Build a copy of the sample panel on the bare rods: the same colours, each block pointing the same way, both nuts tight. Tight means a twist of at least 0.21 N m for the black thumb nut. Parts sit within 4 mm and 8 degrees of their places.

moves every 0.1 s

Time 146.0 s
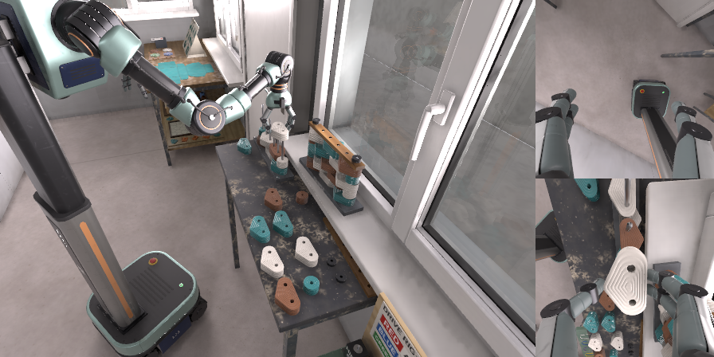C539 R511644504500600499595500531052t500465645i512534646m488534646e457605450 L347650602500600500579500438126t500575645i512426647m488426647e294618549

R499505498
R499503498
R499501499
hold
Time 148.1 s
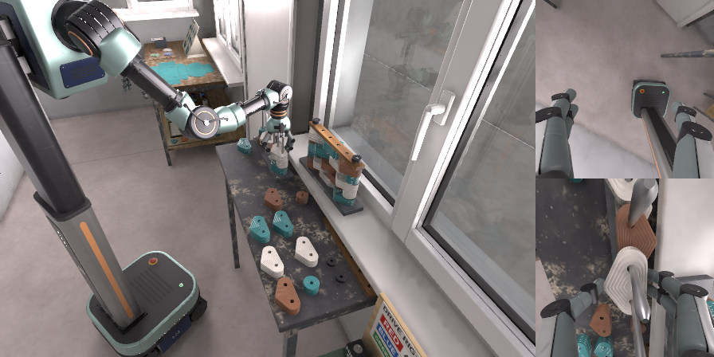C539 R511667504500600499595500531052t500465645i512534646m488535647e451609451 L347650602500600500579500438126t500575645i512426647m488426647e294618549

hold
R498499499t500512498i500491499m500491499
Rt500499500i500499500m500499500
Rt500498500i500501500m500501500
Rt500497500i500502500m500502500
Rt500497500i500503500m500503500
Rt500496500i500504500m500504500
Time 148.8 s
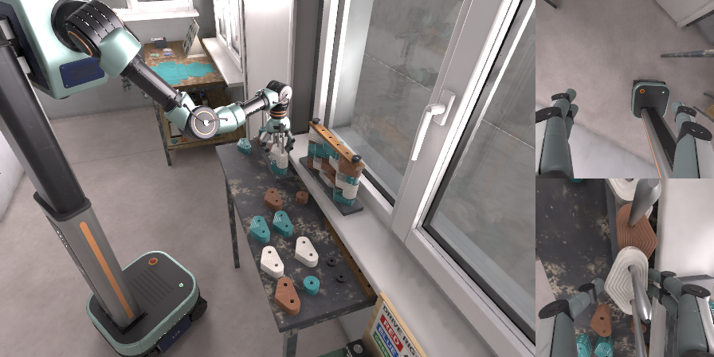C539 R511667504500600499595500531058t500462645i512538647m488538647e451609451 L347650602500600500579500438126t500575645i512426647m488426647e294618549

hold
Ri500501500m500501500
hold
hold
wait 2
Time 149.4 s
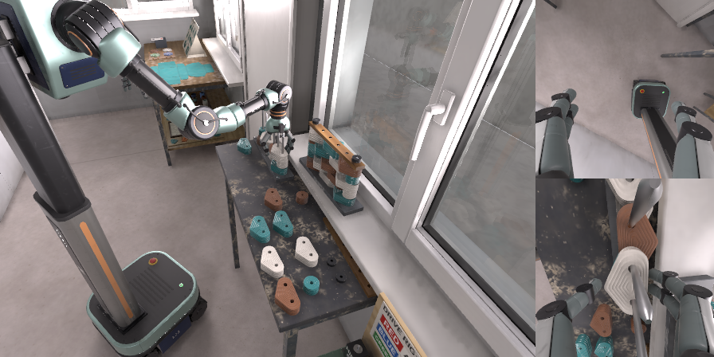C539 R511667504500600499595500531063t500459645i512540647m488540647e451609451 L347650602500600500579500438126t500575645i512426647m488426647e294618549

R500492499t500498500i500502500m500502500
R500484499
R499476499t500498500
R498470499
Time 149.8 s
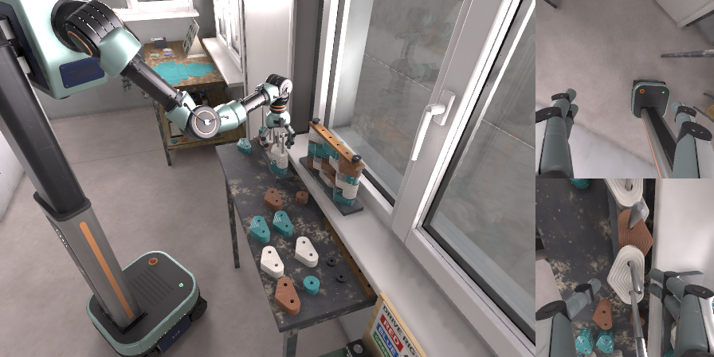C539 R511662504500600500595500531067t500458645i512541647m488541647e452608450 L347650602500600500579500438126t500575645i512426647m488426647e294618549

R498462498
R497456497
R494457491501500498500
R490461483502500497500
